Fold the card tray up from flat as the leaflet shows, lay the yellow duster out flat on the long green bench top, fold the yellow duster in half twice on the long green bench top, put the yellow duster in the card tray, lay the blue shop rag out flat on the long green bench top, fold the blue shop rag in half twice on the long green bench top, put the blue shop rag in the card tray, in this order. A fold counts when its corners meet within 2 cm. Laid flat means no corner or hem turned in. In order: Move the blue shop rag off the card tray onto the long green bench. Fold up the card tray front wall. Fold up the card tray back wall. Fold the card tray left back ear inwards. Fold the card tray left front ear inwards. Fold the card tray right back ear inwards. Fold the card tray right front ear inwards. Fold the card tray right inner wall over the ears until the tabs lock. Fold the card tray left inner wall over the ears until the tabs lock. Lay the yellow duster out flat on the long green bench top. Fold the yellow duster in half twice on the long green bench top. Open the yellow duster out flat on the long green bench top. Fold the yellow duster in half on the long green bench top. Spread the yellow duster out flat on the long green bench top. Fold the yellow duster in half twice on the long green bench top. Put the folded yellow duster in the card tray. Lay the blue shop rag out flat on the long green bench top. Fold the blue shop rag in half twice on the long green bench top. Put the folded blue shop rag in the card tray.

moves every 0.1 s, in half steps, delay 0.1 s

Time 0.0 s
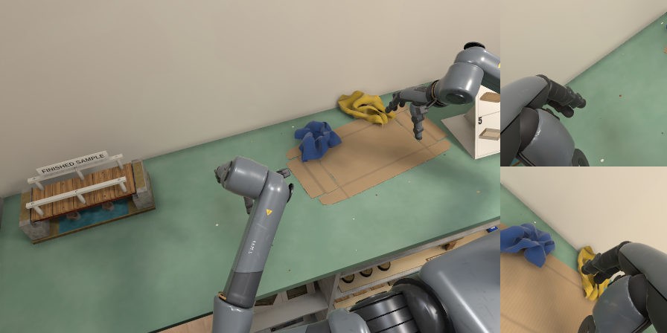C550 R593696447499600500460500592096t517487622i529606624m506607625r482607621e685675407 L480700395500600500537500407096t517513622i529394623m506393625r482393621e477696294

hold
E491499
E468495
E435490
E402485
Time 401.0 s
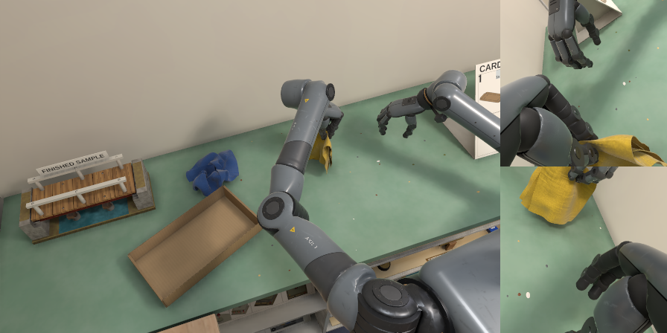C550 R598730470500600499407500537050t517514624i527580625m506580625r484580621e678707399 L543719460499600499411499454000t516465624i524451624m506451625r487452621e505683365

hold
hold
hold
hold
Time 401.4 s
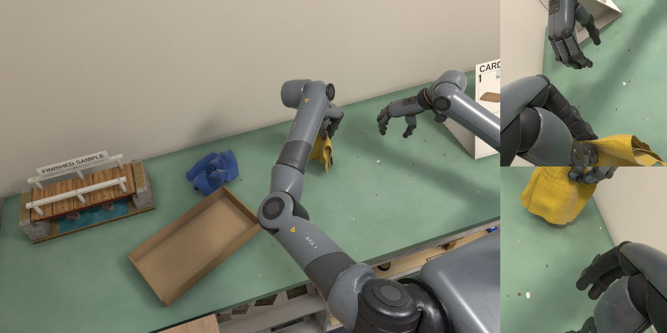C550 R598730470500600499407500537050t517514624i527580625m506580625r484580621e678707399 L543719460499600499411499454000t516465624i524451624m506451625r487452621e505683365

hold
hold
hold
hold
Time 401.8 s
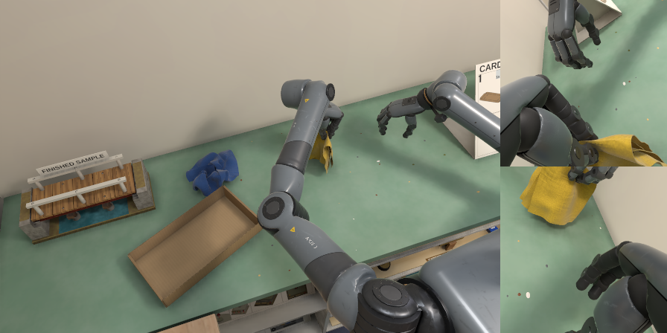C550 R598730470500600499407500537050t517514624i527580625m506580625r484580621e678707399 L543719460499600499411499454000t516465624i524451624m506451625r487452621e505683365

hold
hold
L494498493e488496493
L487498484
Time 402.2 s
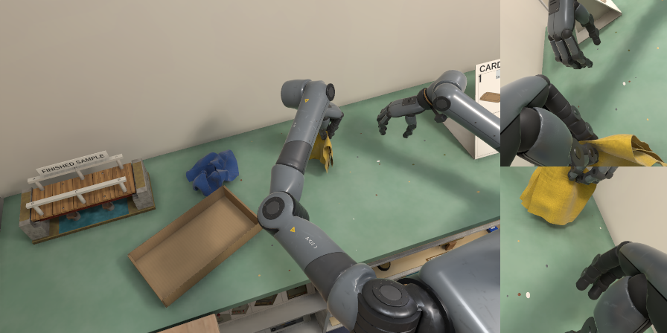C550 R598730470500600499407500537050t517514624i527580625m506580625r484580621e678707399 L543719460499600499411499454000t516465624i524451624m506451625r487452621e505683365

L478496476
L474496470
L472496469
L474498468
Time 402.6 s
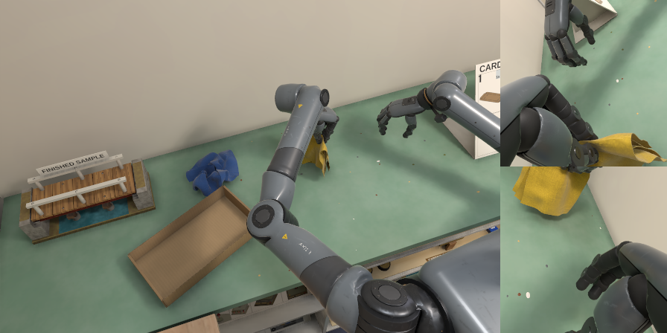C550 R598730470500600499407500537050t517514624i527580625m506580625r484580621e678707399 L538719455499600500411499454000t516465624i524451624m506451625r487452621e500684361

L474496470501502498500
L472496469
L472496469
L473496467
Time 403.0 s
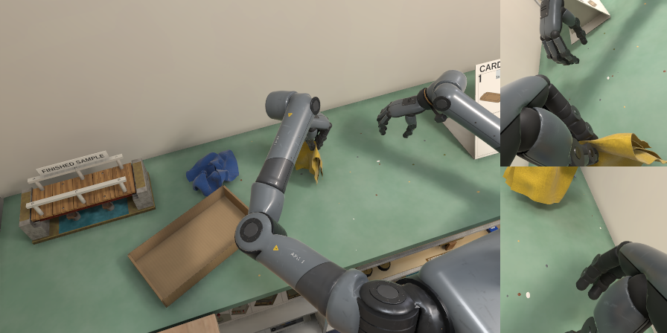C550 R598730470500600499407500537050t517514624i527580625m506580625r484580621e678707399 L532718448500600500411500454000t516465624i524451624m506451625r487452621e493686355

L475498466
L477500467
L479502467
L480502466
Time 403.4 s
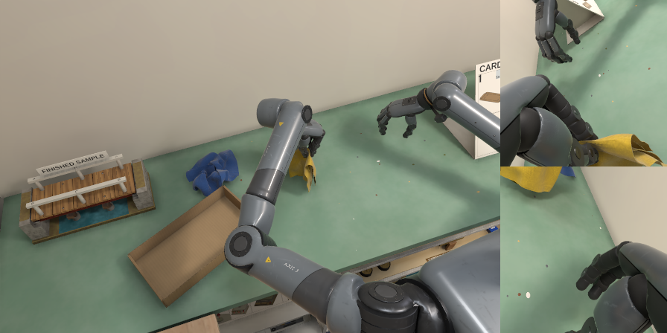C550 R598730470500600499407500537050t517514624i527580625m506580625r484580621e678707399 L527718441500600500411500454000t516465624i524451624m506451625r487452621e488687348

L484508465497500501500
L493516469497500503500
L508524482495500507500
L520530498494500510500e505498509
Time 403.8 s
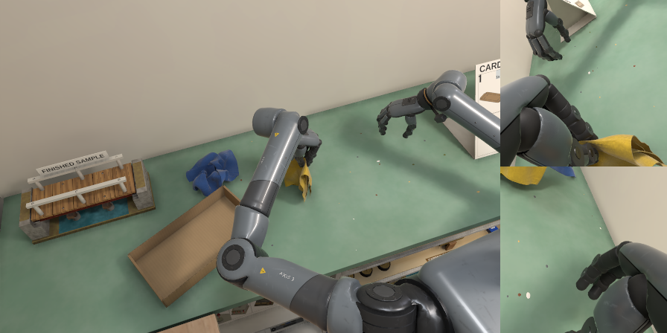C550 R598730470500600499407500537050t517514624i527580625m506580625r484580621e678707399 L524720434498600499411498454000t516465624i524451624m506451625r487452621e484689342

L528528510495502511500
L532524516495500511500
L532522516494500510500
L531522515494500510500
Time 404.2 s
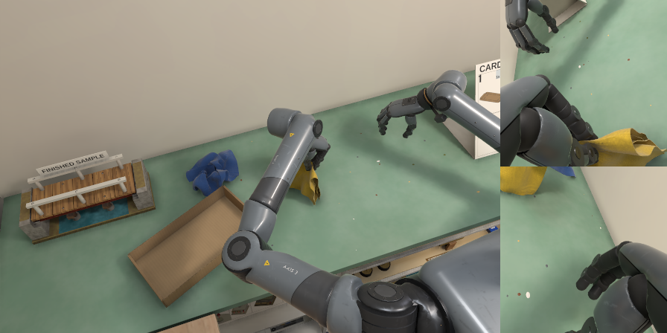C550 R598730470500600499407500537050t517514624i527580625m506580625r484580621e678707399 L530726436490599494412489455000t516465624i524451624m506451625r487452621e486689345

L532524516495500511500
L532526517495500511500
L531526515496500509500
L529526514496500509500
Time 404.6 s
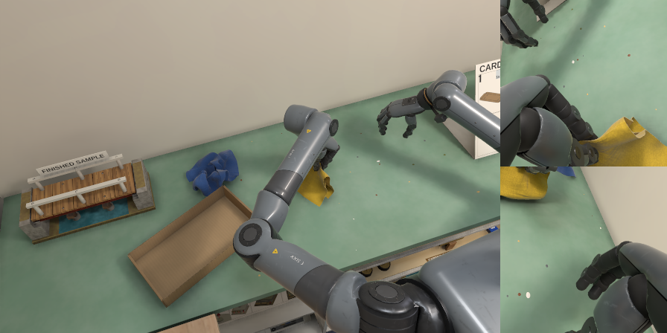C550 R598730470500600499407500537050t517514624i527580625m506580625r484580621e678707399 L537731439482598490413480456000t516465624i524451624m506451625r487452621e492689352

L529528514495500511500
L529526514495500511500
L529528514495500511500
L528528516495500511500
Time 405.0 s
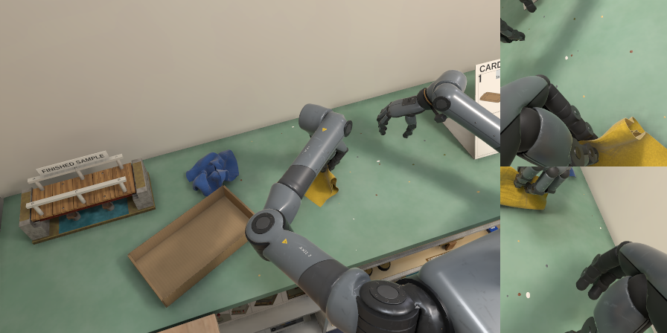C550 R598730470500600499407500537050t517514624i527580625m506580625r484580621e678707399 L543737442475596486415471457000t516465624i524451624m506451625r487452621e498689358

L530526517495500511500
L531526515495500511500
L529522514496500509500
L523520512496500509500
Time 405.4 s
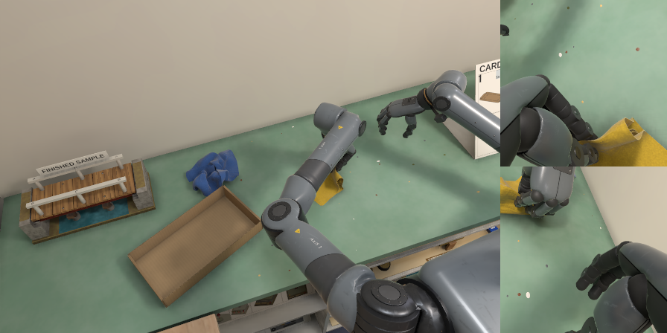C550 R598730470500600499407500537050t517514624i527580625m506580625r484580621e678707399 L549743446467593482417463458000t516465624i524451624m506451625r487452621e507689364

L518514510497500507500
L515512506498500506500
hold
hold
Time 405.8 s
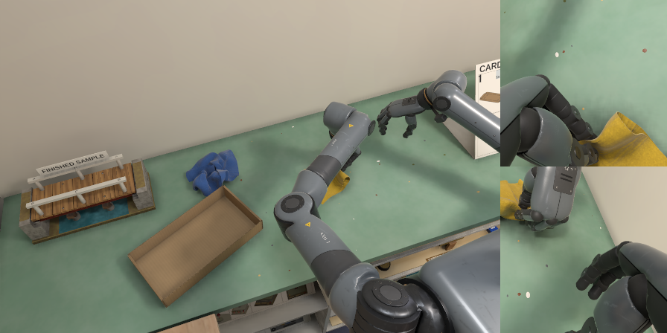C550 R598730470500600499407500537050t517514624i527580625m506580625r484580621e678707399 L553746448462590480419457459000t516465624i524451624m506451625r487452621e514689368

hold
hold
hold
L506500502502500494500m500504498
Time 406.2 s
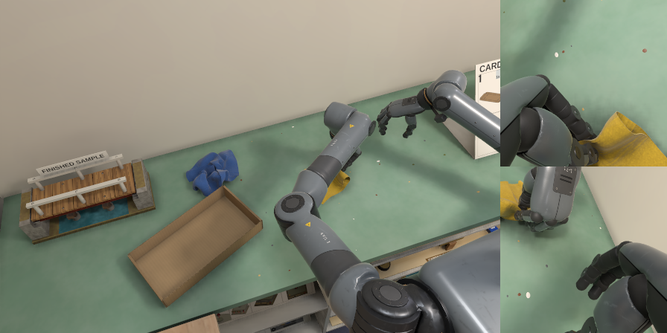C550 R598730470500600499407500537050t517514624i527580625m506580625r484580621e678707399 L552746448462590480419457459000t516465624i524451624m506451625r487452621e514689368

L510502506504500491500t502490496i500501499m500496499r499492502
L514502508508500486500t501508500i502483502m500484501r498482502
L518502510510500482500t501520500i503472501m500475501r497472502
L516502509510500482500t501524500i503472500m500479500r498479500
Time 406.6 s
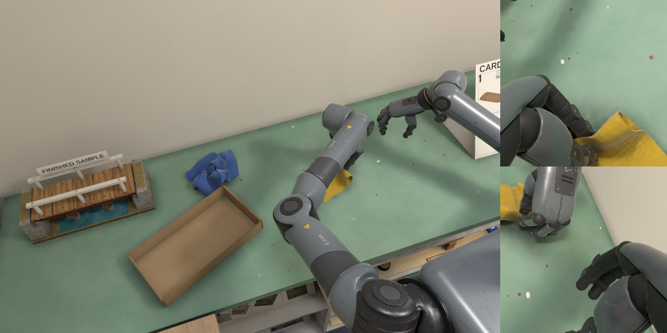C550 R598730470500600499407500537050t517514624i527580625m506580625r484580621e678707399 L555746449470594484416466457007t517466623i524444626m506442625r486441622e513690368

L514502508509500484500t500516499i502482498m500486499r499489498
L510500506507500488500t500507499i501492499m500491499r499493498
L507500505506500492500
L505500504i500499500
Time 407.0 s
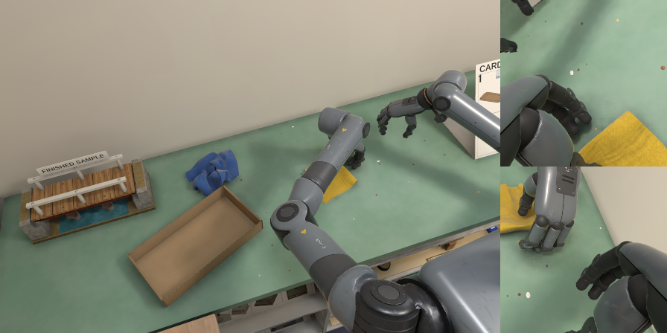C550 R598730470500600499407500537050t517514624i527580625m506580625r484580621e678707399 L558747451480597489413477456049t517486623i527421625m506422625r485423621e512693366

L502500501501500498500r500498500
hold
hold
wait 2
L498488499501500498500
